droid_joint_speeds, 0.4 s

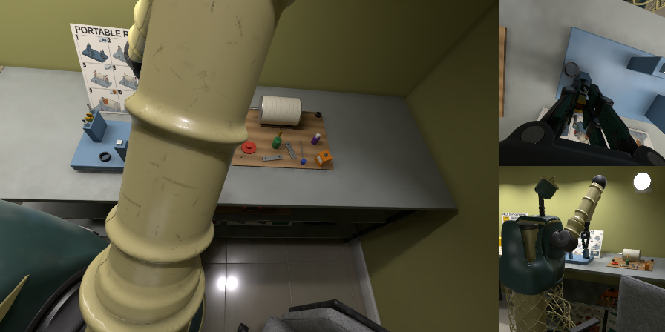R joints 144 7 36 120 -41 -40 44, 583 15 150, -1 1 -100, -28 96 2, 15. Torso joints 630. Base. Camera 156 -325 752, 51 4 -86, 27 -96 11

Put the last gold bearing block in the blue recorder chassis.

[-0.02, -0.02, -0.02, 0.01, -0.01, 0.05, 0.01, 1.00, 0.000, 0.000, 0.000, 0.000]
